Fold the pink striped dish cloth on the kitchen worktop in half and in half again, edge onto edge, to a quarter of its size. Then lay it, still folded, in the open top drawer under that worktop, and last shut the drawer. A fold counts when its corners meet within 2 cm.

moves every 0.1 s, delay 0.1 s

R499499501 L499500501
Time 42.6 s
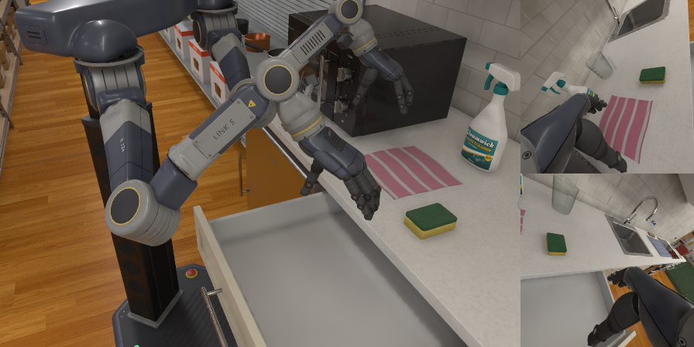C533 R534612405500600500592500461096t515488623i521606624m504606625r487607622l472604602e453608389 L574611498500600500408500539096t515512623i521394624m504394625r487393622l472396602e496604485

hold
Li501500500r500511501l500502501
L500499502i502500500m501500500r500542494l502524507
Lm502500500r502564467l506554496
Li502500500r503553448l507562468
Lr502525452l504540454
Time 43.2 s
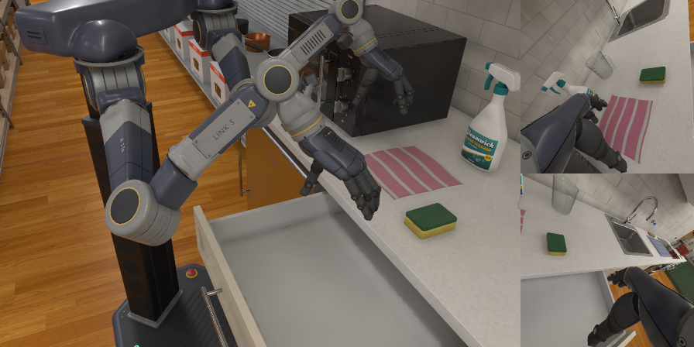C533 R534612405500600500592500461096t515488623i521606624m504606625r487607622l472604602e453608389 L574611498500600500408500539096t515512623i523395624m505394625r488435615l474421609e496604485

Ll502513464
hold
R500499502 Lr500500498
Lr500500499l501500498
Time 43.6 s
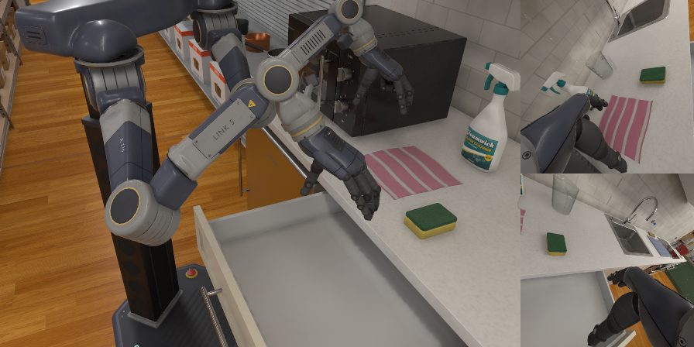C533 R534612405500600500592500461096t515488623i521606624m504606625r487607622l472604602e453608389 L574611498500600500408500539096t515512623i524395624m506394625r490460567l478461564e496604485

Ri501500500r500489501l500498501
Ri502500500m501500500r500458494l502476507 Ll500500498
Rm502500500r502436467l506446496 Ll500500498
Rm502500500r503447447l507438468
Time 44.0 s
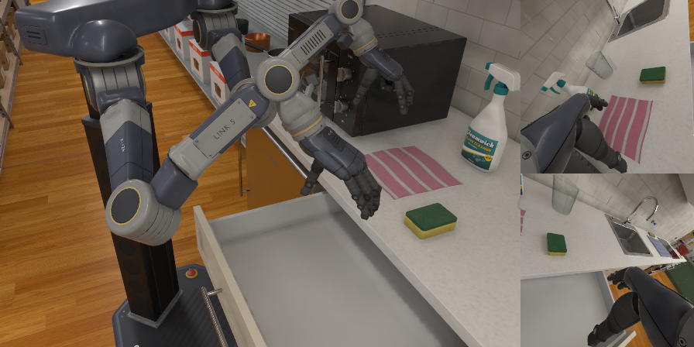C533 R534612405500600500592500461096t515488623i522605624m504606625r487592623l472599605e453608389 L574611498500600500408500539096t515512623i524395624m506394625r490460566l479461562e496604485

Ri501500500r502475452l504460454 Ll500500498
hold
Rl501500485
Rr500500498l501500497
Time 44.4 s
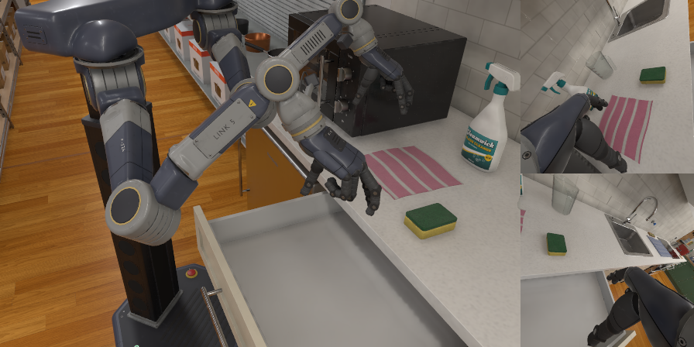C533 R534612405500600500592500461096t515488623i524605624m506606625r490540569l478539566e453608389 L574611498500600500408500539096t515512623i524395624m506394625r490460566l478461560e496604485

R499497501l501500498 L499497501
R499490501e501491500 L499490501e501491500
R499481502r500500499l500500498e501482500 L499481502e501482500
R499476502l500500498e502478500 L499476502e501478500
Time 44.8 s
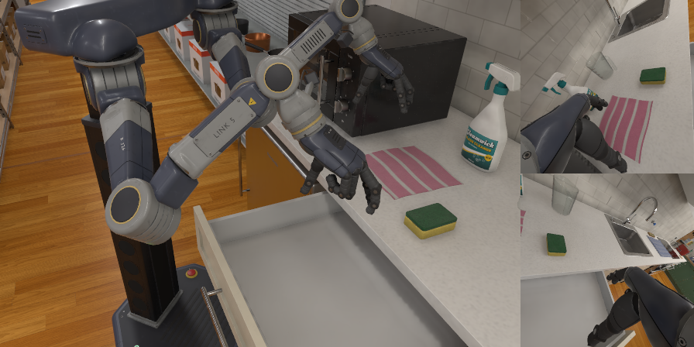C533 R534610405500600500592500461096t515488623i524605624m506606625r490540567l479539562e453606389 L574609498500600500408500539096t515512623i524395624m506394625r490460566l478461559e496602485

R499476502e502478500 L499477502e502478500
R499479501e501480500 L499480502e501480501
R500486501e498484501 L499486501e499484501
R500494501
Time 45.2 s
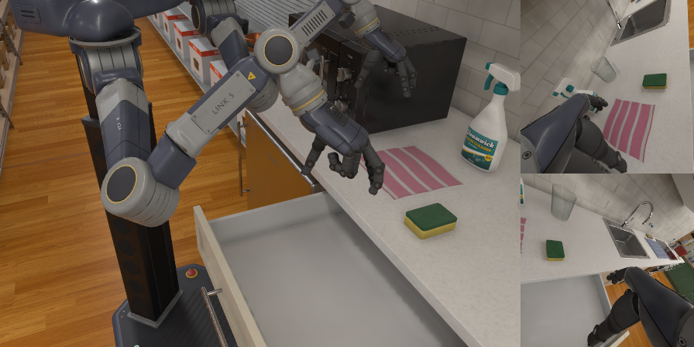C533 R534600405500600500592500461096t515488623i524605624m506606625r490540566l478539560e453596389 L574599498500600500408500539096t515512623i524395624m506394625r490460566l478461559e496592485

hold
hold
hold
L500499502
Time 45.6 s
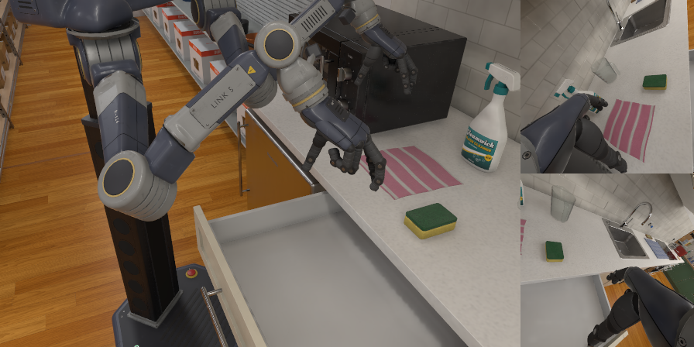C533 R534599405500600500592500461096t515488623i524605624m506606625r490540566l478539560e453594389 L574598498500600500408500539096t515512623i524395624m506394625r490460566l478461559e496591485

R500500504t500505501i500491501m500494500 L499500502t500495501i500509501m500506500
R503502508500497500500t500512501i500485501m500488500 L499503503t500488501i500515501m500512500
R508506514500494500500i500486501m500488500 L498506504500499500500i500514501m500512500
R514509521500492499500t500513500i500489500m500488500 L497510505500498499500t500487500i500511500m500512500
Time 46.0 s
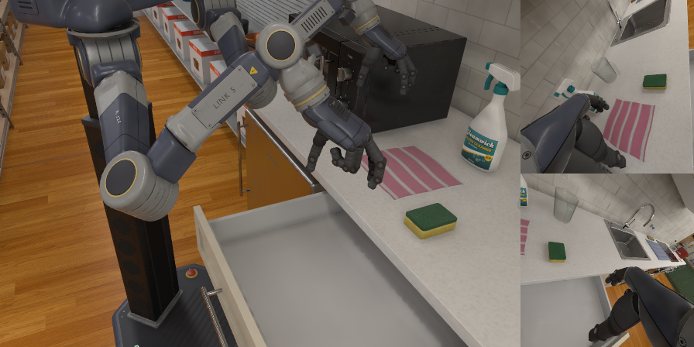C533 R535600407500600500593500464085t515496624i524594626m506598625r490540566l478539560e453595390 L574599499500600500408500539085t515504624i524406626m506402625r490460566l478461559e496591485

R517511525500491499500t500513500i500489500m500488500 L497513505499497499500t500487500i500511500m500512500
R518512526500490499500t500514500i500489500m500488500 L497513505499497499500t500486500i500511500m500512500
R517513527500490499500t500513500i500489500m500488500 L496513506t500487500i500511500m500512500
R517513527499490499500t500512500i500488500m500488500e511503508 L496513505500498500500t500488500i500512500m500512500
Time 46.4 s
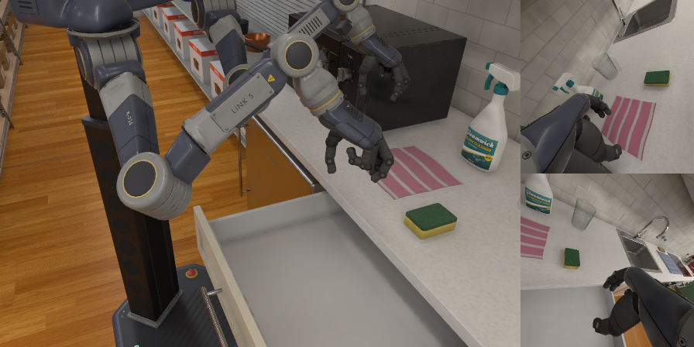C533 R543606417500600501597500477056t515511624i524581626m506584625r490540566l478539560e458597393 L573604500501600500406501535056t515489624i524419626m506416625r490460566l478461559e493596486

R517512526500490499500t500510500i500495500m500488500e511502508 L496513505500497500500t500490500i500505500m500512500
R517513526500490499500t500507500i500494500m500495500e512503509 L496514506500497499500t500493500i500506500m500505500
R518513527500490499500t500502500m500496500e513504510 L497514505500498499500t500498500m500504500
R518512526500490499500i500498500m500499500e513503510 L497513505499498499500i500502500m500501500
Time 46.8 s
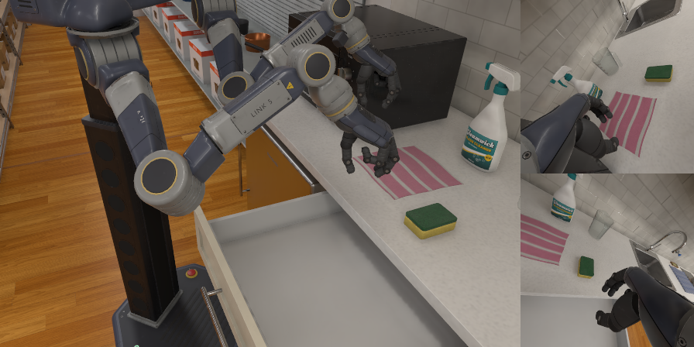C533 R551612428501600500600499493035t515522624i524572626m506572625r490540566l478539560e463598397 L572611502502600500405502532035t515478624i524428626m506428625r490460566l478461559e489600487

R517512526500490499500t501510498i499494498m500493498r500500499l501500498e513502510 L496513505499498499500t501491498i499506498m500507498r500500498l501500499
R517512526500490498500t500500499i500499500m500499500r500501500l501500499 L496513505500497500500t499500500i500501500m500501500r501500500l501500500
R517512526500489498500t500501500i500501500 L496513505500497500500t500491498i499505499m500504499r500500499l501500499
R517513526500489499500r500500501 L496513505500498499500t499503501i500497501m500498501r500500501l500500501
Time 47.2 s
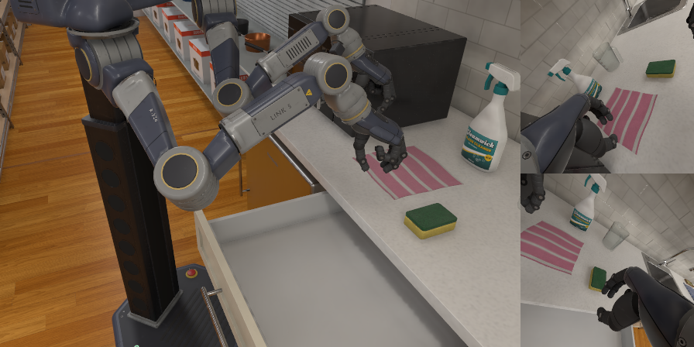C533 R560617439503600501600497509027t516526623i523568625m506568625r490540565l479539559e470599401 L571617504503600499404503528027t515474624i523432625m506432625r490460566l479461559e485605489

R517513526500490499500t500499501 L497513506500498499500
R517512526500490499500 L497513505500498499500
R518512526500490499500 L496513505500497499500e491507503
R518512526500490499500 L496514505e491506503
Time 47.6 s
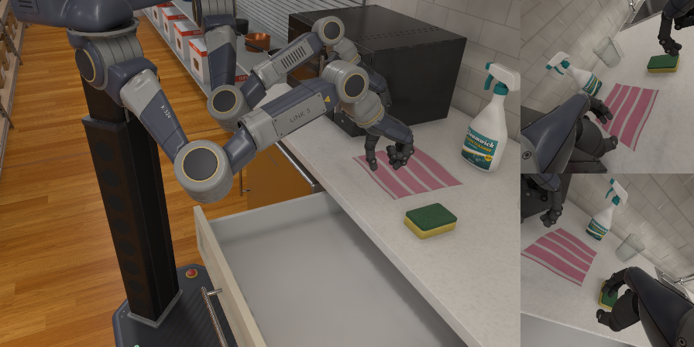C533 R568623451503600501597497525031t515524624i523570625m506570625r490540566l479539559e476600407 L570623506504600499403504525030t514476624i523430626m506431625r490460566l478461560e482610491

R517512526501490499500 L496513505499498500500
R517512525501490498500 L496513505499497499500
R516512524500491498500 L496513504500497499500
R514510521500492499500e513495515 L497511504
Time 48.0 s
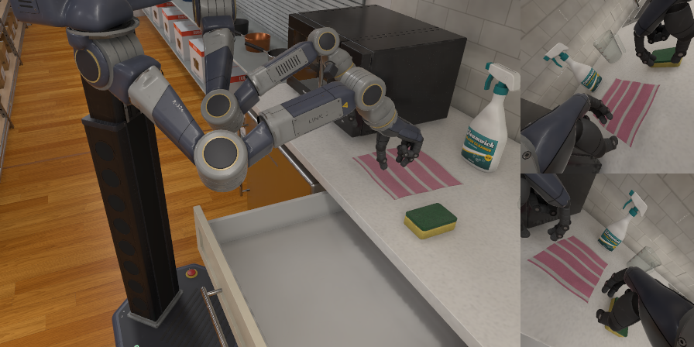C533 R576629462504600502592495539031t515524624i523570625m506570625r490540566l479539559e483599414 L568629508505600499402505521031t514476624i523430626m506431625r490460566l478461560e477613493

R511508517500493499500e511494512 L497508503500499500500
R508506513500495499500 L498506502
R505504509500497499500 L498504502500499500500
hold
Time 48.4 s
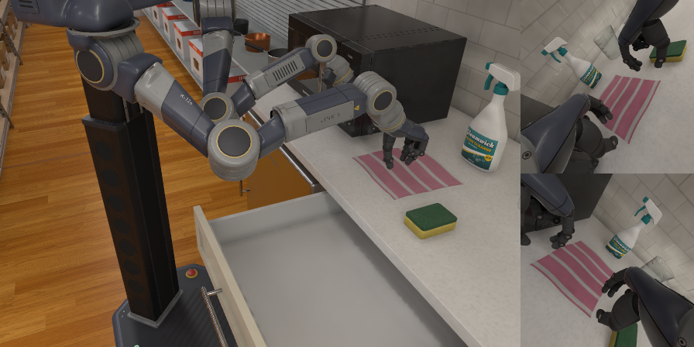C533 R581633469504600503588495548031t515524624i523570625m506570625r490540566l479539559e488597420 L568633509505600499402505519031t514476624i523430626m506431625r490460566l478461560e474616495

hold
hold
hold
hold
hold
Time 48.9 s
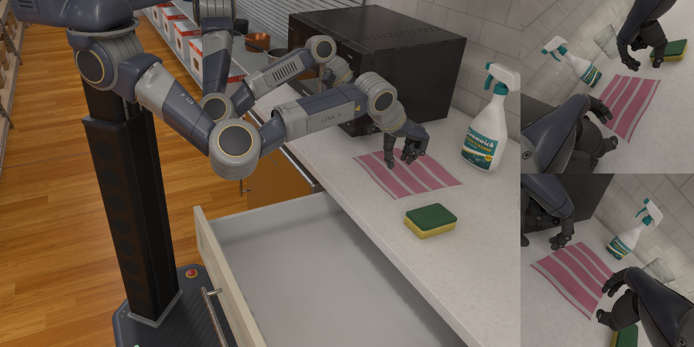C533 R582633469505600503587494548031t515524624i523570625m506570625r490540566l479539559e488597421 L568633509505600499402505519031t514476624i523430626m506431625r490460566l478461560e474616496

hold
R498499501
L498499501
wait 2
R499512500499500502500 L500513500500500501500
R500524500498499503500 L500526499500500502500
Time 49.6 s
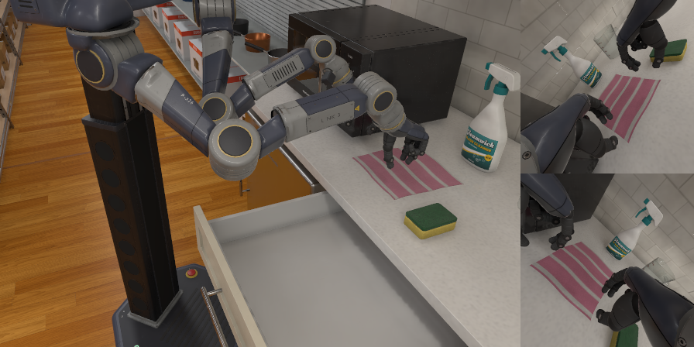C533 R582633469505600503587494548031t515524624i523570625m506570625r490540566l479539559e488597421 L567633509505600499402505519031t514476624i523430626m506431625r490460566l478461560e474616496

R500528500498499503500 L500529499500500503500
R500526500499500502500 L500527500e495506506
R500521500 L499522500
R499515500 L499515500501500500500
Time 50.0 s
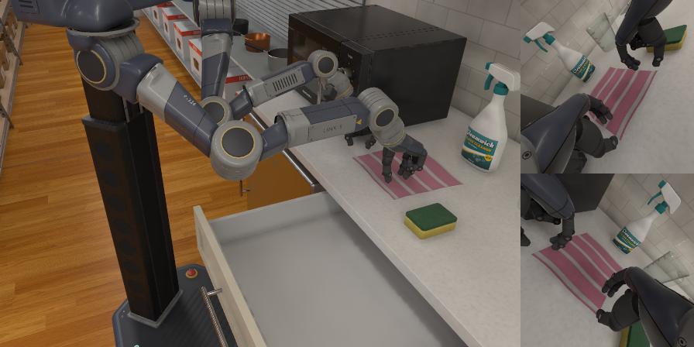C533 R582645469500600500587499549031t515524624i523570625m506570625r490540566l479539559e488600424 L568645509501600499402501519031t514476624i523430626m506431625r490460566l478461560e472620499

R498507500 L499507500
L499502500500500500500
hold
L499499501
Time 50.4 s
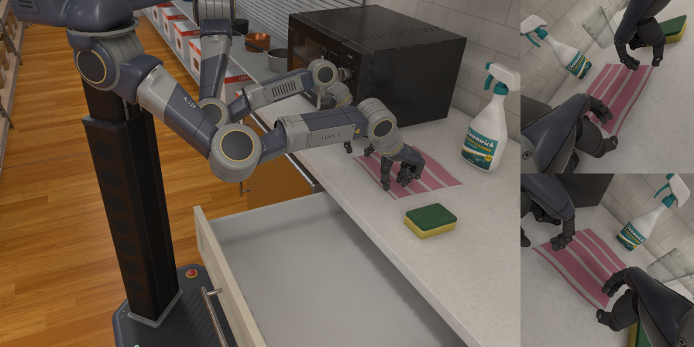C533 R582649469500600500587499549031t515524624i523570625m506570625r490540566l479539559e488602425 L568649509501600500402501519031t514476624i523430626m506431625r490460566l478461560e470622501

hold
R499501500 L499501500
R499503500 L499503500
R499504501 L499504500
R499504501 L499504501
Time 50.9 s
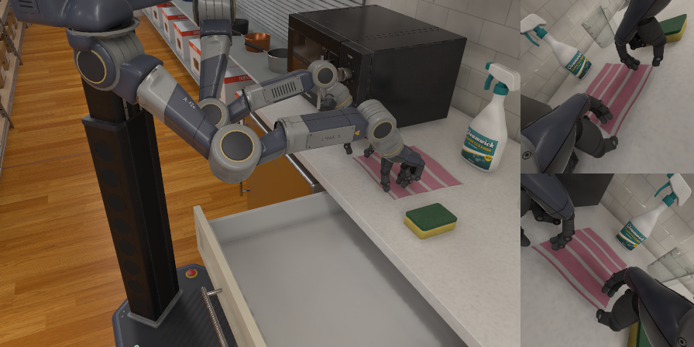C533 R582650469500600500587499549031t515524624i523570625m506570625r490540566l479539559e488602425 L568650508501600500402501519031t514476624i523430626m506431625r490460566l478461560e470622501

R499504501 L499504501
R499503500 L499504500
R499503500 L499504500
R498504500 L498504500
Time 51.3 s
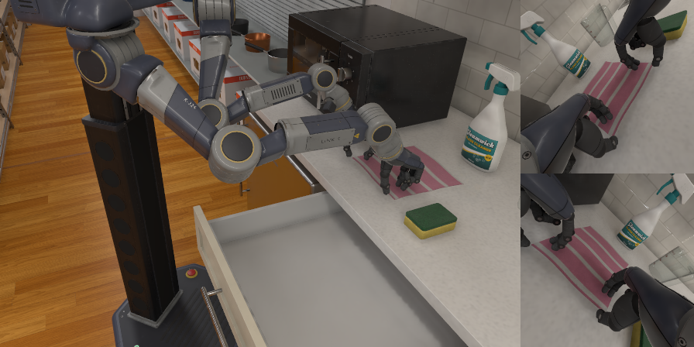C533 R582652469500600500587499549031t515524624i523570625m506570625r490540566l479539559e487603426 L568652509501600500402501519031t514476624i523430626m506431625r490460566l478461560e469623502

R498504501 L499504500
R499503501 L499504501
R499504501 L499504501
R499505500 L499505501
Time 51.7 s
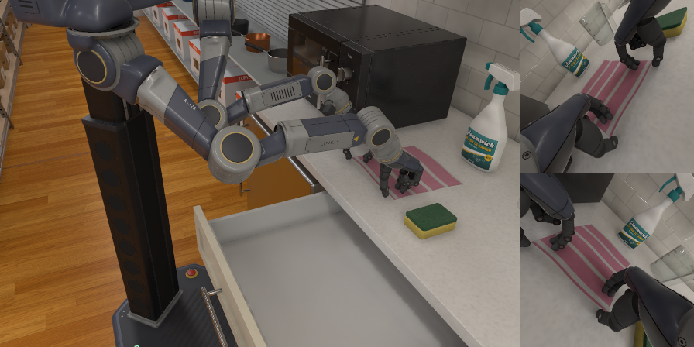C533 R582654469500600500587499549031t515524624i523570625m506570625r490540566l479539559e487603426 L568654508501600500402501519031t514476624i523430626m506431625r490460566l478461560e469623503

R499499500 L499500500t501500500
Li501500500
hold
hold
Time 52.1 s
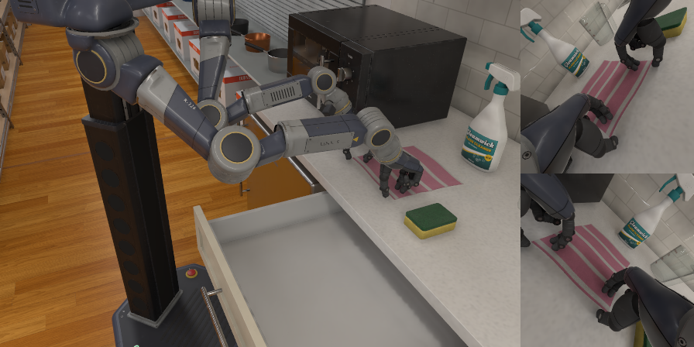C533 R582654469500600500587499549031t515524624i523570625m506570625r490540566l479539559e487604427 L568654508501600500402501519031t515477624i524430626m506431625r490460566l478461560e469623503

hold
Rm501500500
L499500501
L499498501
R500496500 L500496502i499500500
R501496499m499500500 L501496502
R503498499 L501498503
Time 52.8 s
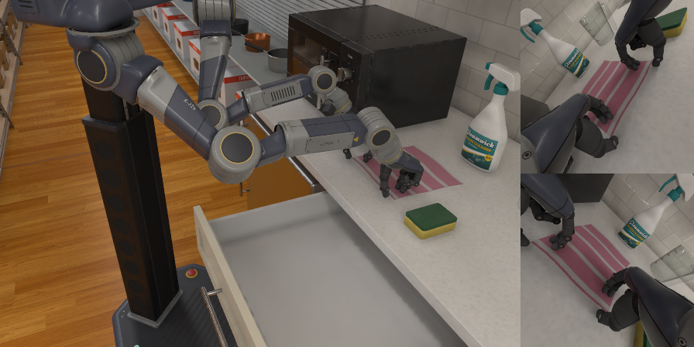C533 R582653468500600500587499549031t515524624i523570625m507570625r490540566l479539559e487603426 L568653509501600500402501519031t515476624i524430626m506431625r490460566l478461560e469623503

R502501499 L501501502
R501503500 L500504501
R499504500 L499505501
R498503500
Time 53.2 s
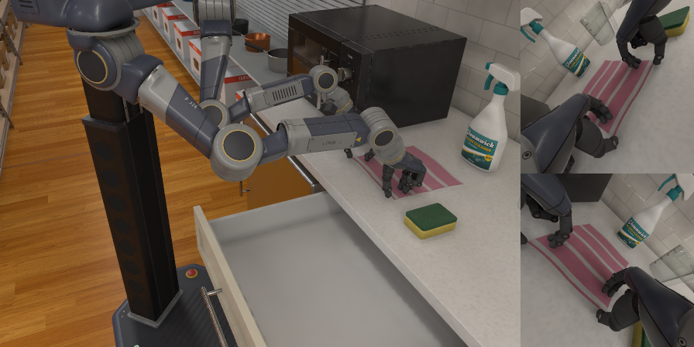C533 R583654468500600501587499549031t515524624i523570625m506570625r490540566l479539559e488603427 L569654509501600500402501519031t515476624i523430626m506431625r490460566l478461560e470624503

L499503500i501500500
R499503500m501501500 Lm501499500
Rt500499500 L499503500500500501500
Lt499501500
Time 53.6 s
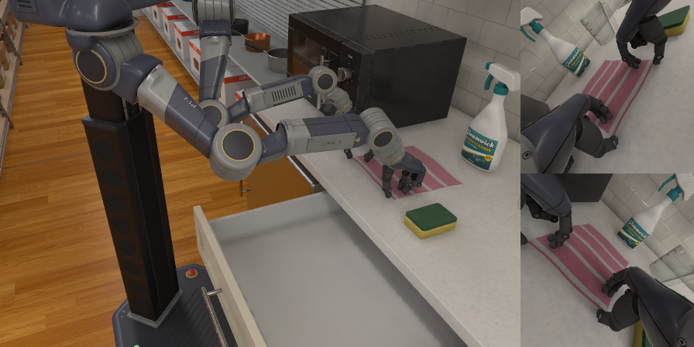C533 R583654468501600501587499549031t515524624i523570625m506570625r490540566l479539559e488603428 L568654509501600500402501519030t515476624i524430625m506431625r490460566l478461560e470624503

Ri501499500 Lt499500500i500501500m500501500
R499504500t500504500i500495500m500496500 L500504500t500496500i500505500m500505500
R500505501 L501505500
R501505501i500495500m500496500 L502505500i500505500m500505500
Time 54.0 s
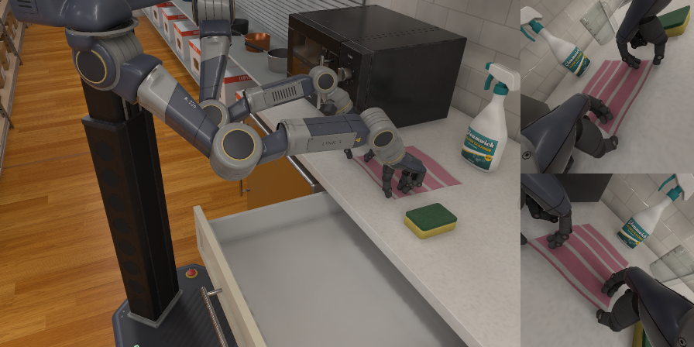C533 R583654468501600501587499549029t515524624i524568625m507568625r490540566l479539559e488603428 L569654509501600500402501519028t515476624i524433625m507433625r490460566l478461560e470624503

R502505502t500505500i500495500m500496500 L503505500t500495500i500505500m500505500
R503505502t500506500i500495500m500496500 L504505500t500494500i500505500m500505500
R503505502i500495500m500496501 Li500505500m500505500
R502506502t500508499i500495500m500496500 L504506501t501491499i500506500m500505500
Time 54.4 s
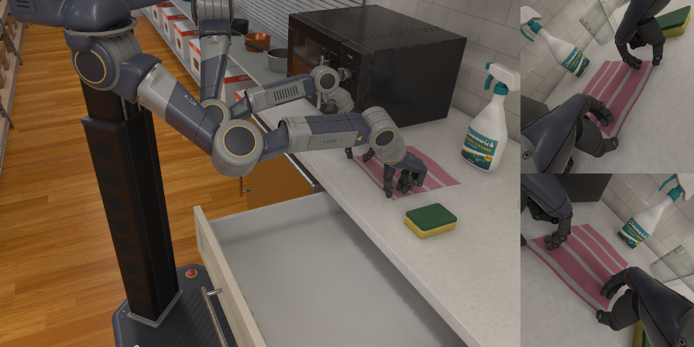C533 R584654469500600500587499549024t515523625i524562625m507563625r490540566l479539559e489602429 L569654509500600500402500519024t514478625i524438626m507439625r490460566l478461560e471623503

R502506502t500509499i500495500m500495500 L504506501t501489499i500506500m500505500
R503506502i500495500m500495500 L504506500i500506500m500505500
R503506502t501509499i500494500m500495500 L504506500t501489499i499506500m500505500
R503506502t501508499i500494500m500495500 L504506500t501489499i499506500m500505500
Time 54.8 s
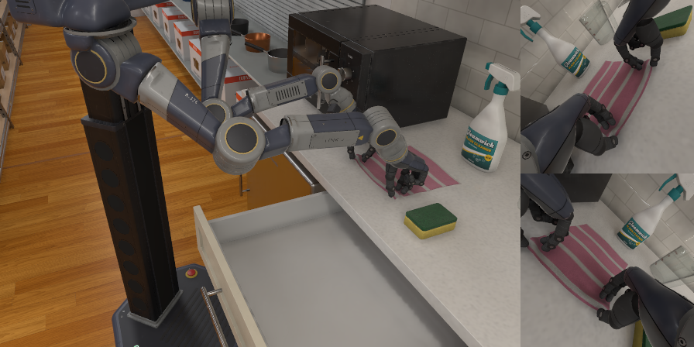C533 R585654469500600500587500549015t514527625i524556626m507558625r490540566l479539559e490601430 L570654509500600500402500519015t514475626i524445626m507445625r490460566l478461560e473623502

R503506502t501509499i500494500m500495500 L504506500i500507499m500505500
R502506502i500494499m500495500 L504506501t501489499i500506498m500505500
R502506502t500508500m500495500 L504506501t501487499m500505500
R502506502t500508499m500495500 L505506501
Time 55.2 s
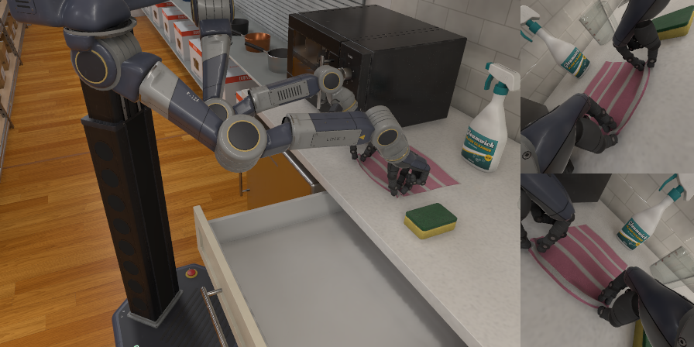C533 R586654470500600500587499549005t515530625i524549625m507551625r490540566l479539559e491600432 L571654509500600500402500519005t515472626i524453625m507451625r490460566l478461560e474622502

R503506502t500509499m500496500 L505506500t501487498
Rt500511499 Lt500486498
R501506502 Lt500486498
Rt501511499 L502506501500500499500
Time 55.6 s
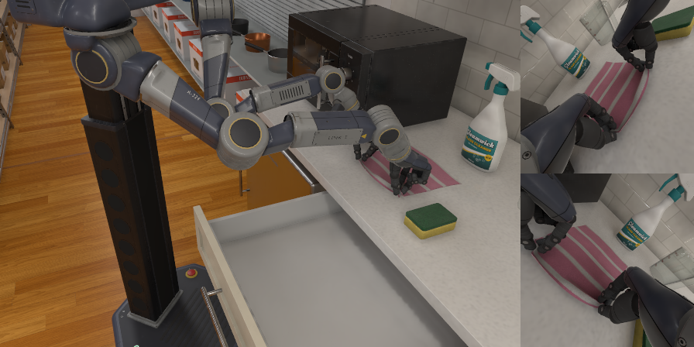C533 R587654470501600500587499549000t514533626i524547625m507548626r490540566l479539559e492600433 L572654508500600500402500519000t515468626i524453624m507453626r490460566l478461560e475622501

Rt501513498 Lt501487498i500498501
Rm499498499 L501507501t503472490i497506498m498510495r500500498l500500498
Rt503526490i497491496m498489494r500500498l500500499 Lt505457479i495515493m497517489r500500497l501500497
Rt505541479i493483491m497482488r500500497l500500497 Lt508448468i493521488m496522484
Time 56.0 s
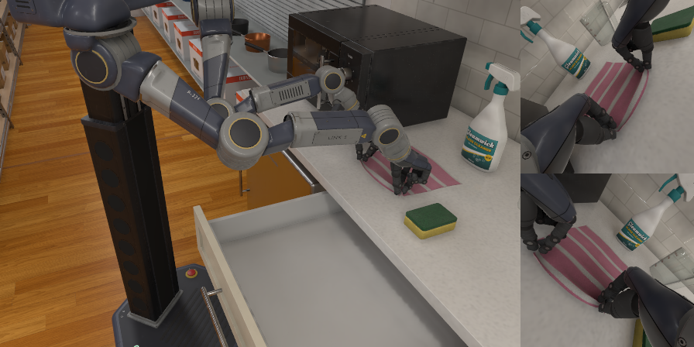C533 R587654470501600500587499549000t514536627i524548625m507549626r490540566l479539559e492600433 L572654508501600500402501519000t514464627i523452625m506452626r490460565l478461559e475622502

Rt508550469i491479488m497476484 Lr500500497l501499497
Rr500500497 Lt508450469r500500497
Rr500500497l501501498 Li494520489l501499498
Rl501501498 L501506501r500500497l500500498e498505506
Rr500500497l501501498 Ll500500498e499514517
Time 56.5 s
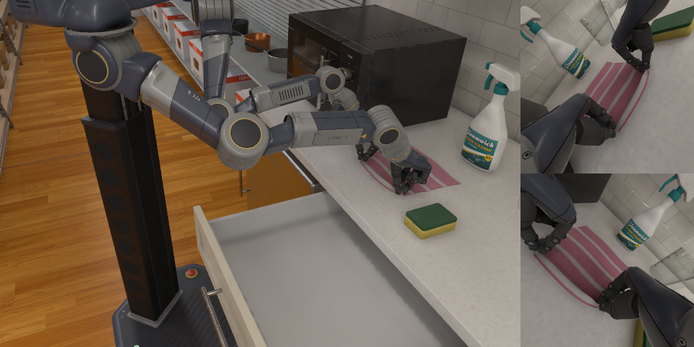C533 R587654471501600501587499549000t514539626i524546624m506548626r490540562l479539556e492600433 L573654508501600500402501519000t514462626i523452625m506453625r490460561l479460555e474622502

Rl500500498 Lr500499497l500500498e500520526
Rr500501497l500500498 Lr500499497l500499498e500520529
Rl500500498 Ll500499498e501518529
Rr500501498l500501498 Lr500499498e502516528
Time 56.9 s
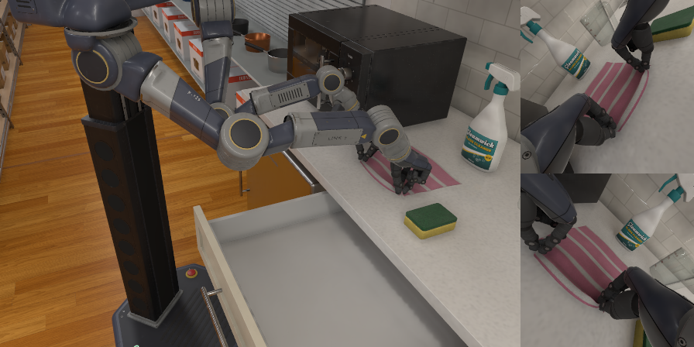C533 R587654471501600501587499549000t515539626i524546624m506548626r490540559l479540553e492600433 L573654508501600500402501519000t514462626i523453625m506453625r490459558l479460553e475628510

Rr500501498 Ll500499499e503514527
Lr499499499e503512526
R497504499500500499500r500501499l500501499 L498503501500500499500r499499499e500510524
R495499497501500498500r499501499 L495499500499500497500r499498499e495509521
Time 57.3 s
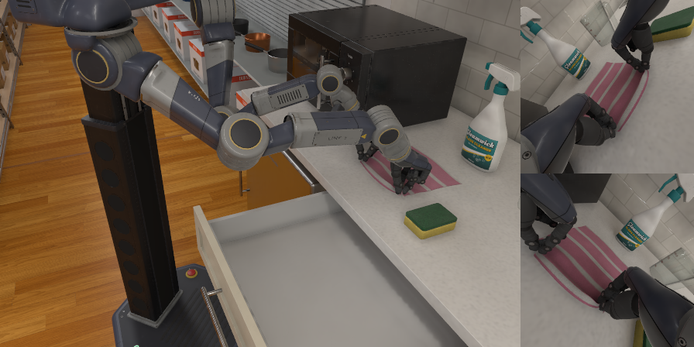C533 R587654471501600501587499549000t514539626i524546624m506548626r490541557l478541551e492600433 L573654508501600500402501519000t514462626i523453625m506453625r490458556l478459551e477634521

R489495495502500497500m497477484 L489495497499500495500t508451470e488509521
R482490492503500496500r499501499 L482490494499499493500
R474490489502500496500 L474490491499498493500
R468494487501500498500r500501500 L467494488499498495500
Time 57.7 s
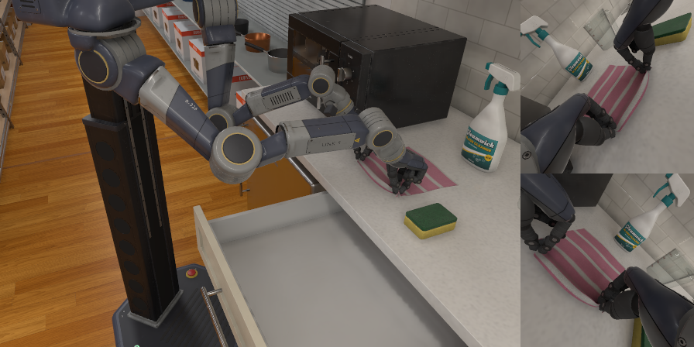C533 R584652469506600503587493549000t515539626i524546624m506548626r490542556l478542551e486605426 L569652507508600498402508518000t514462626i523453625m506453625r489457556l478458551e472638531

R466498486 L464497486500497496500
R466499485e472513480 L463499485500497497500
R466499484 L464500485499497497500
R465500484 L464500486499497497500
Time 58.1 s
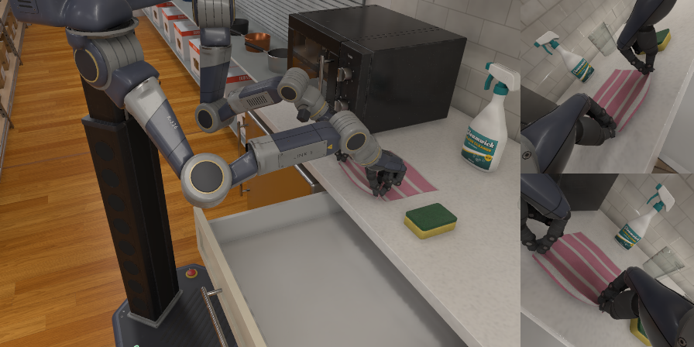C533 R570650463508600504587491549000t515539626i524546624m506548626r490543556l478542551e473612416 L554650501515599498402515514000t514462626i523453625m506453625r489457556l478458551e466641548

R465500485 L463499486500497497500
R465499485500499501500 L463499485500496497500
R466498484 L463498485499496497500
R467497484 L464496486499497497500
